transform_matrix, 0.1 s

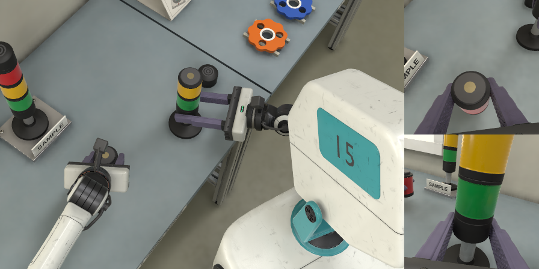R 532 -16 85, 66 72 -21, 74 -67 0, 55. L 490 210 85, 56 -34 -76, -52 -85 0, 55. Base. Camera -37 349 1249, 37 -28 -89, -49 -87 7
right matrix: 0.140 0.741 0.657 0.532 0.157 -0.672 0.724 -0.016 0.978 0.002 -0.210 0.085; gripper: 0.055
left matrix: 0.649 -0.520 0.555 0.490 -0.394 -0.854 -0.339 0.210 0.651 0.002 -0.759 0.085; gripper: 0.055
base: 0.000 0.000 0.000

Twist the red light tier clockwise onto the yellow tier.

right matrix: 0.140 0.741 0.657 0.532 0.155 -0.672 0.724 -0.016 0.978 0.001 -0.209 0.085; gripper: 0.043
left matrix: 0.688 -0.423 0.589 0.498 -0.320 -0.906 -0.277 0.177 0.651 0.002 -0.759 0.129; gripper: 0.043
